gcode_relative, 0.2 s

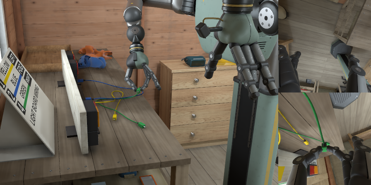R 373 -150 108, 15 51 -85, -85 51 15, 7, tips 0 -14 143, 23 80 145, 0 11 145, -23 78 145. L 435 469 325, 0 0 -100, 0 -100 0, 126, tips 0 76 145, 23 -101 130, 0 -74 147, -23 -101 130. Base. Camera 889 1013 541, -38 -86 -34, -92 40 1

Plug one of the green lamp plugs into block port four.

T1 G91 G1 X2.4 Y-17.0 Z-0.1 A0.6 B1.1 C-6.4 S0.0
